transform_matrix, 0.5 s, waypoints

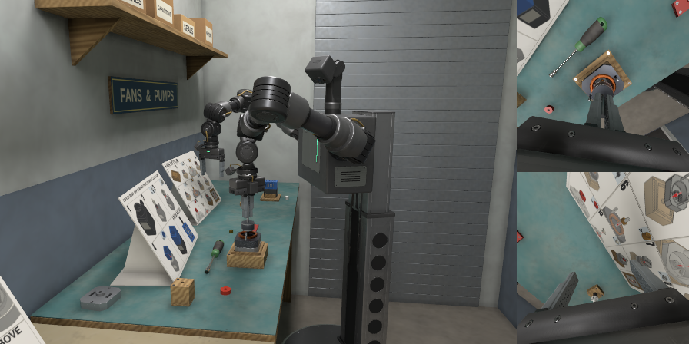R 484 -391 987, 0 0 -100, 78 -62 1, 94. L 411 199 962, 0 0 -100, -93 -36 0, 8. Base. Camera 612 1471 1344, -18 -97 -19, -98 18 0
right matrix: 0.622 0.783 0.005 0.484 0.783 -0.622 -0.004 -0.391 0.000 0.006 -1.000 0.987; gripper: 0.094
left matrix: 0.361 -0.932 -0.004 0.411 -0.932 -0.361 -0.001 0.199 -0.001 0.004 -1.000 0.962; gripper: 0.008
base: 0.000 0.000 0.000

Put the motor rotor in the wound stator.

left matrix: 0.359 -0.933 -0.002 0.411 -0.933 -0.359 -0.001 0.200 0.000 0.002 -1.000 0.958; gripper: 0.000
